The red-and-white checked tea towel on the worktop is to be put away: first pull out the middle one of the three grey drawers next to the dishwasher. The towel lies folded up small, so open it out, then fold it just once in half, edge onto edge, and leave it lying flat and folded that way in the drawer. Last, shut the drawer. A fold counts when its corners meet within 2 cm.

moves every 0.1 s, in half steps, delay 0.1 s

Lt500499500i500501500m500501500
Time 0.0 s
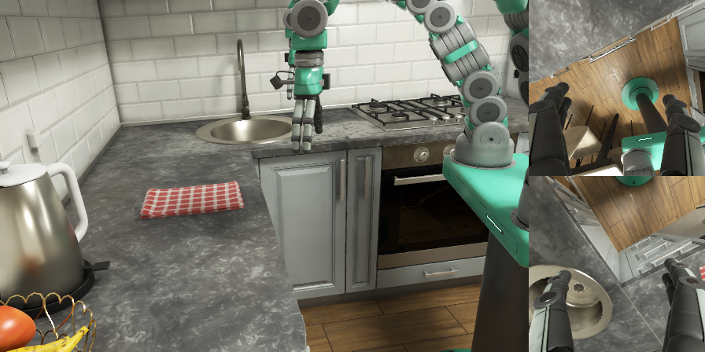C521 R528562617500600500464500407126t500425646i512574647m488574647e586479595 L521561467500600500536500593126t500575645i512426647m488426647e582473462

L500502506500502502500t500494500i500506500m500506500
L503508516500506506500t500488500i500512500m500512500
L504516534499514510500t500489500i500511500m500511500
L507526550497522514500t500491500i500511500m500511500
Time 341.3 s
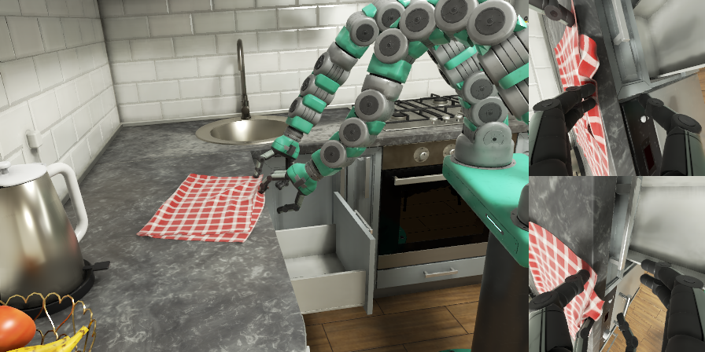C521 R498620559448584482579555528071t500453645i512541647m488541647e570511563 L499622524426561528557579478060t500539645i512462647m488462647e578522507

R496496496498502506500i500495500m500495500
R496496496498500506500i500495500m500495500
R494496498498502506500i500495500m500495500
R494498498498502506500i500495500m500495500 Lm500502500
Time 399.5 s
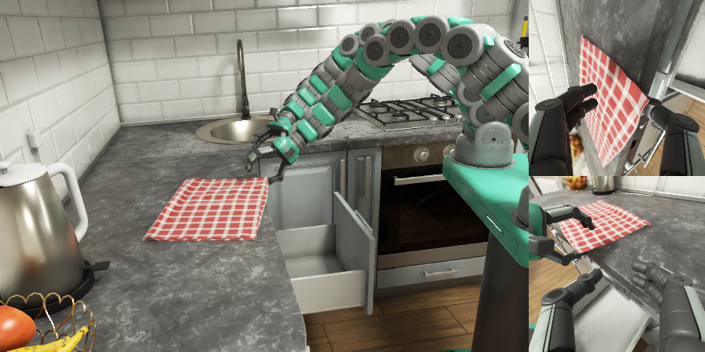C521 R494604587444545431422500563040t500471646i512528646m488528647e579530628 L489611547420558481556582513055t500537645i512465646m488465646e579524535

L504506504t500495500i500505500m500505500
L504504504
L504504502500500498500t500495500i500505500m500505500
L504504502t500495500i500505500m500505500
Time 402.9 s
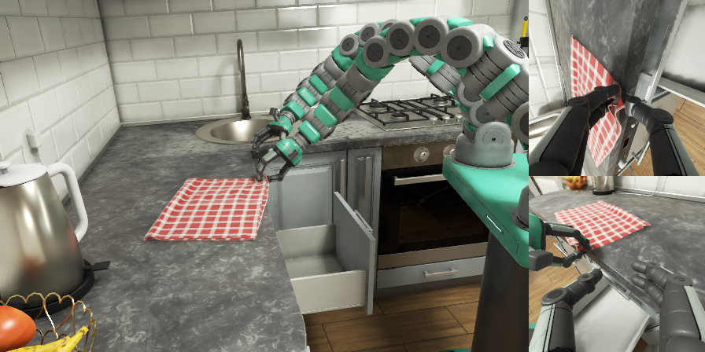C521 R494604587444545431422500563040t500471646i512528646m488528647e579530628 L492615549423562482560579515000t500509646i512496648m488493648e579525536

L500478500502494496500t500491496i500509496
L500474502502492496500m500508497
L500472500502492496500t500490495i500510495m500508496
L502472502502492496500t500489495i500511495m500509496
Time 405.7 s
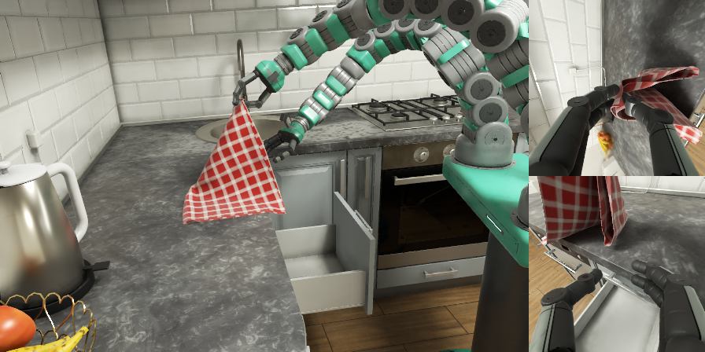C521 R500605570434547442434500575040t500471646i512528646m488528647e591530622 L479554542419557487556582509000t500509646i512496648m488494647e582493513

hold
hold
hold
hold
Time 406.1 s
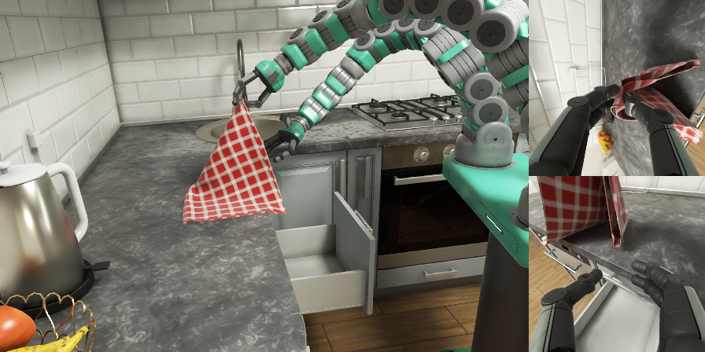C521 R500605570434547442434500575040t500471646i512528646m488528647e591529622 L479554542419557487556582509000t500509646i512496648m488494647e582493513

hold
hold
hold
hold
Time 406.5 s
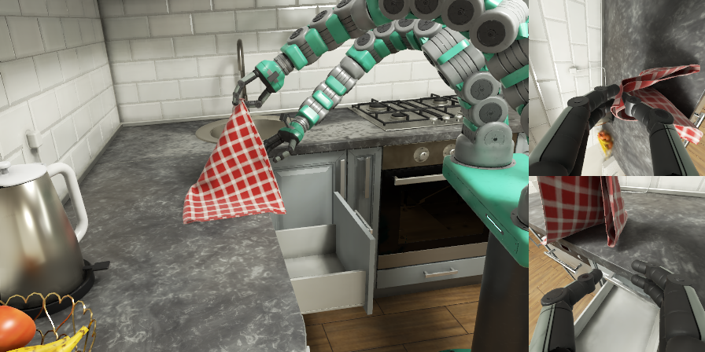C521 R500605570434547442434500575040t500471646i512528646m488528647e591529622 L479554542419557487556582509000t500509646i512496648m488494647e582493513

hold
hold
R494500492500502500500
R487500483500506500500
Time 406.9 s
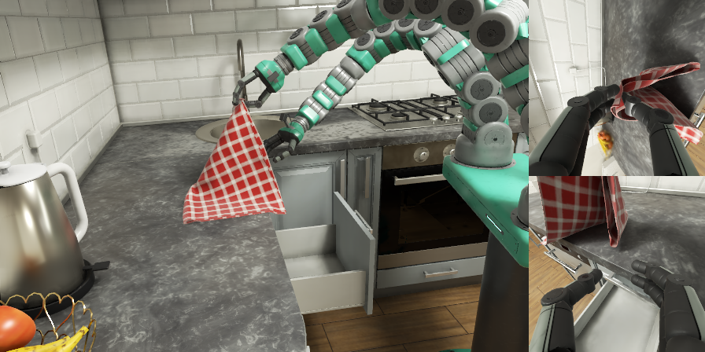C521 R500605570434547442434500575040t500471646i512528646m488528647e591529622 L479554542419557487556582509000t500509646i512496648m488494647e582493513

R478502469500510500500
R468504460500512500500
R463504452500512500500e480516461
R463506452502514500500e475514457
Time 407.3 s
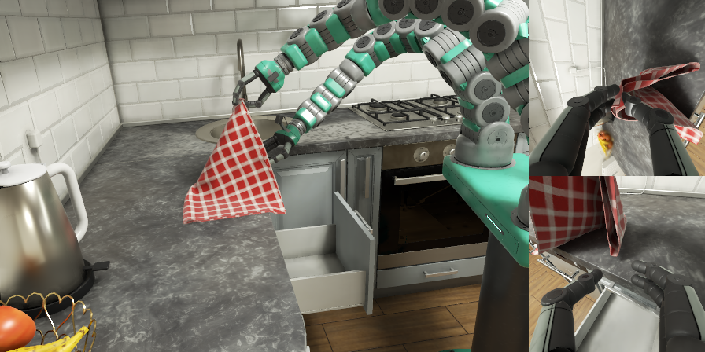C521 R493606562429547447440500580040t500471646i512528646m488528647e588533616 L479554542419557487556582509000t500509646i512496648m488494647e582493513

R466508460500512500500e476514459
R466508470500508500500e474510465
R467506478e468502468
R467506480e466496468
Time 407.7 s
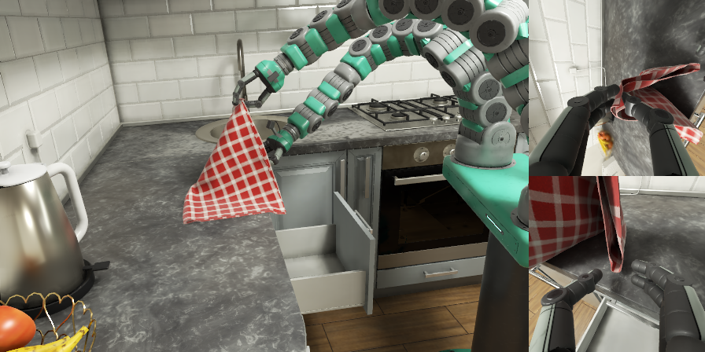C521 R485607555426547451445500583040t500471646i512528646m488528647e581534608 L479554542419557487556582509000t500509646i512496648m488494647e582493513

R469506482e468498470
R473504484e474502473
R479502487
R486502495
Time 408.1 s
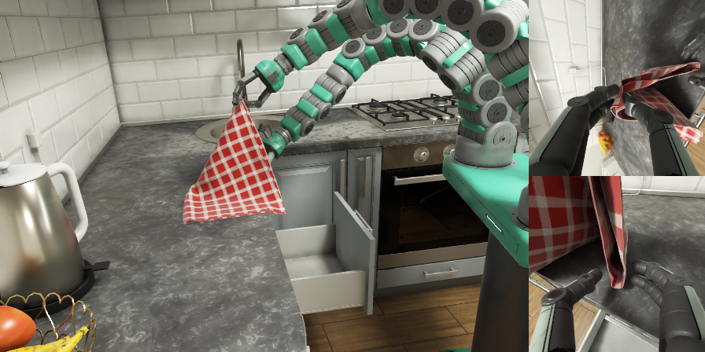C521 R480608551426547451445500583040t500471646i512528646m488528647e576533603 L479554542419557487556582509000t500509646i512496648m488494647e582493513

hold
hold
hold
Rt500505500i500495500m500495500
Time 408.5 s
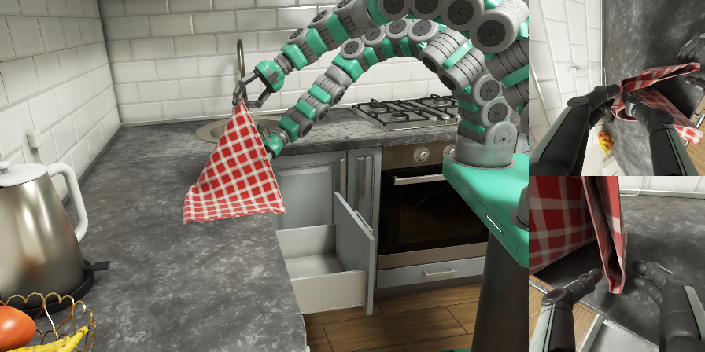C521 R479608551426547451445500584040t500471646i512528646m488528647e575534601 L479554542419557487556582509000t500509646i512496648m488494647e582493513

hold
R498500500t500505500m500495500
Rt500505500i500496500m500495500
Rt500505500i500496500m500495500
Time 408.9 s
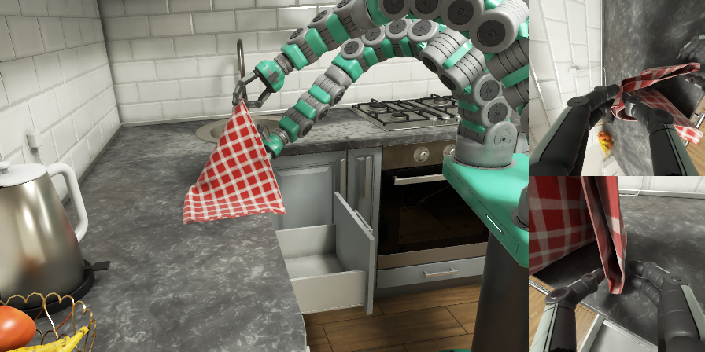C521 R479608551426547451445500584029t500477646i512523646m488522647e574534601 L479554542419557487556582509000t500509646i512496648m488494647e582493513

Rt500505500i500496500m500495500
Rt500505500i500496500m500495500
Rt500505500i500496500m500495500
Rt500505500i500496500m500495500
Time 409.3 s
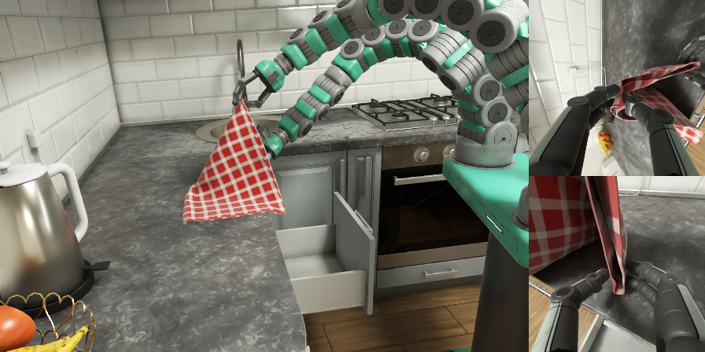C521 R479608551426547451445500584019t500482646i512519646m488517647e574534601 L479554542419557487556582509000t500509646i512496648m488494647e582493513

Rt500505500i500496500m500495500
Rt500505500i500496500m500495500
Rt500505500i500496500m500495500
Rt500505500i500496500m500495500
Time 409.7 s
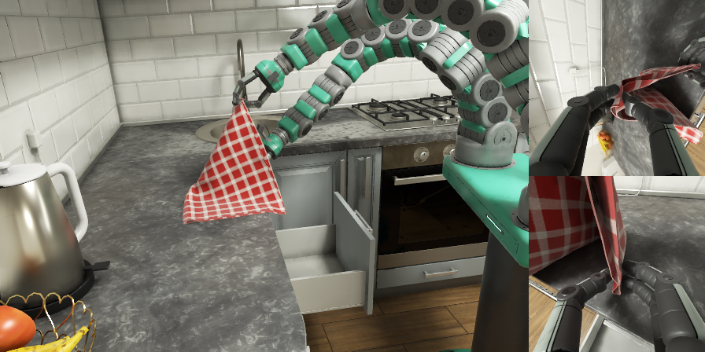C521 R479608551426547451445500584007t500489646i512514646m488511647e574534601 L479554542419557487556582509000t500509646i512496648m488494647e582493513

Rt500505500i500496500m500495500
Rt500505500i500495500m500495500
Rt500506500i500495500m500494500
Rt500506499i500495500m500493499
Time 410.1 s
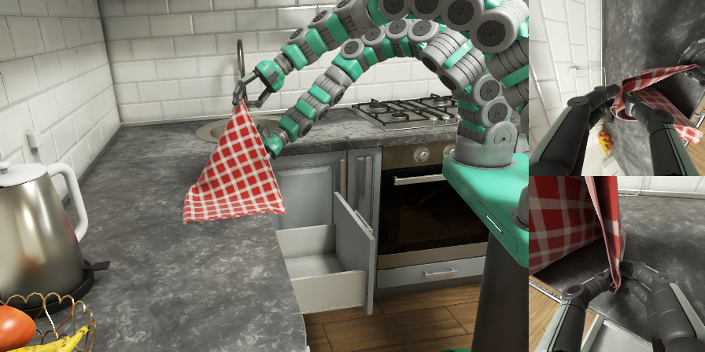C521 R479608551426547451445500584000t500492646i512510647m488508648e574534601 L479554542419557487556582509000t500509646i512496648m488494647e582493513

Rt500502499i500494500m500492499
Ri500493499m500496498
Ri500492499m500496498
Rt500507497i500496498m500494497
Rt500511495i500494496m500490496
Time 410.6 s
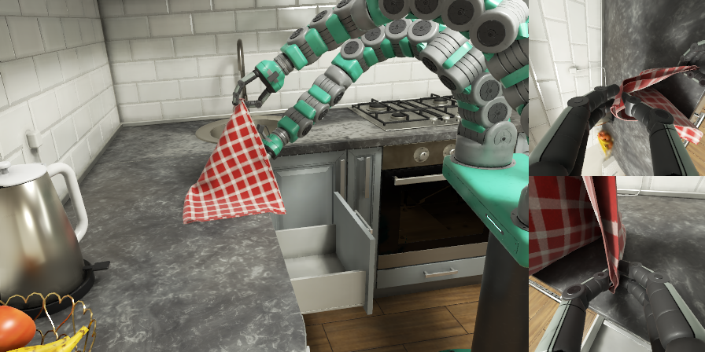C521 R479608551426547451445500584000t500491647i512506648m488506648e574534601 L479554542419557487556582509000t500509646i512496648m488494647e582493513

Rt500515493i500491495m500487495
Rt500516493i500490495m500486494
Rm500487494
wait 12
R502498502 L502498500
R505488510502502498500 L506494496500506498500
R509472525504504496500 L514490491500514496500
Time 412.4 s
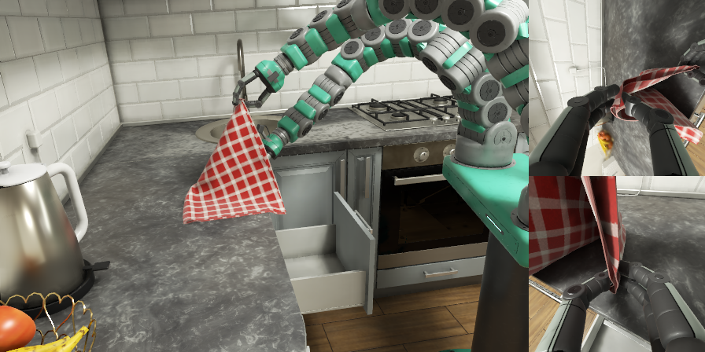C521 R479608551426547451445500584000t500492647i512507647m488505648e575534601 L479554542419557487556582509000t500509646i512496648m488494647e582493513

R515450543504504494500 L523484485500524494500e515466441
R521430559505506490500 L533480478500534492500e517458415
R526420567507508488500e532394496 L537478476499538490500
R530418566511504489500e537400490 L539474476499534490500
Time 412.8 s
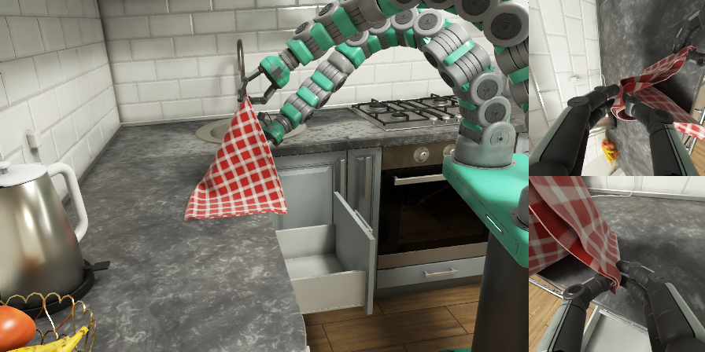C521 R482598560427552456448500586000t500493647i512506647m488505648e578520602 L484551540420560500560580499000t500509646i512496648m488494647e585486502

R526418565520498493500e533402476 L535482484499526490500
R525420555528490496500e526406458 L531486488501514490500
R523426547534484498500 L530494494499504490500
R520430539538478500500 L528494498498496492500
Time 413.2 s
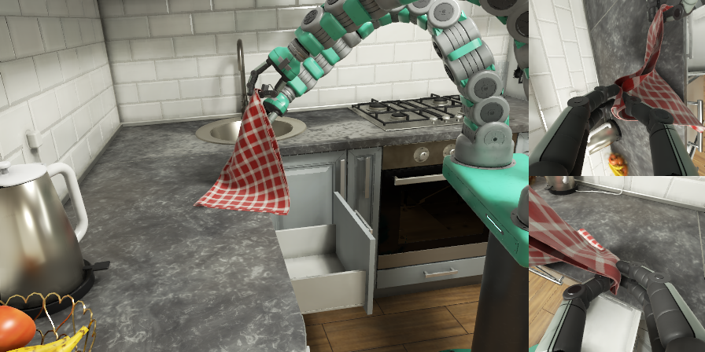C521 R488579575430562464446488583000t500493647i512506647m488505648e587494595 L493547536426566514565575488000t500509646i512496648m488495647e588481484

R518426539542476502500 L526494499500492492500
R518426539540476502500 L526494499500492492500
R520432535538474500500 L524492499500492492500
R518436531538472498500 L522492503499488490500
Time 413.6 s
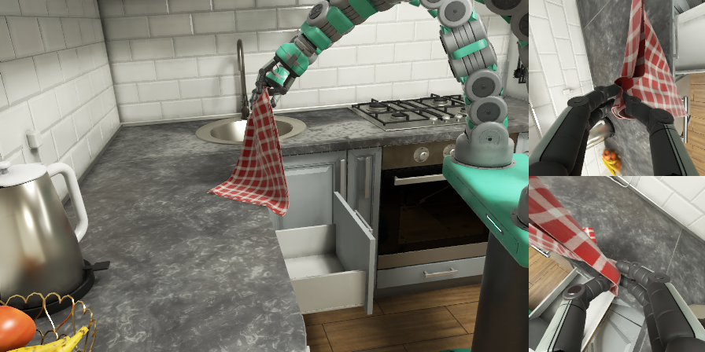C521 R493564583435571472433465566000t500493647i512506647m488505648e592483586 L498545536429570511569572490000t500509646i512496648m488495647e590479485

R518438527538470496500 L520494505501486488500
R517444525536470492500 L521494509503484486500
R517446523534470492500 L521492509503482486500
R519456523531472490500 L523496511503482484500
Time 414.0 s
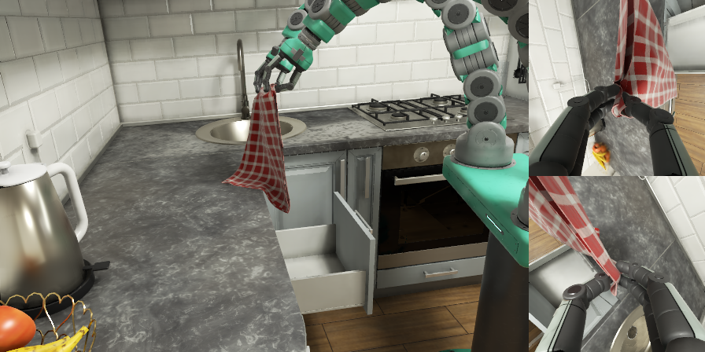C521 R496552588442579479422453541000t500493647i512506647m488505648e593478582 L502544537434575506575566498000t500509646i512496648m488495647e591478488

R525478525529476486500 L531518512501482482500
R536520526523482481500 L537546518503480478500
R548558527517488477500 L547576521502480474500
R554590527512496473500 L558600525502480472500
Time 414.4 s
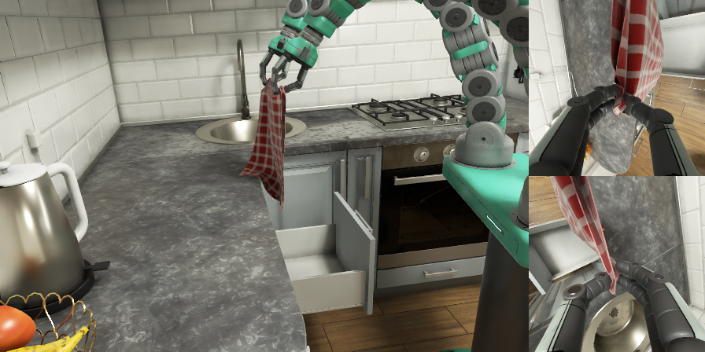C521 R504551594456589489411457515000t500493647i512506647m488505648e592476578 L510550541447585500584553512000t500509646i512496648m488495647e589481496

R558606527508500471500 L561612522502480472500
R556610525506500474500e472540494 L557614519500484472500
R553608519505500478500e473544492 L553610515501490476500
R547604513503502482500e474542496 L547604509501494480500
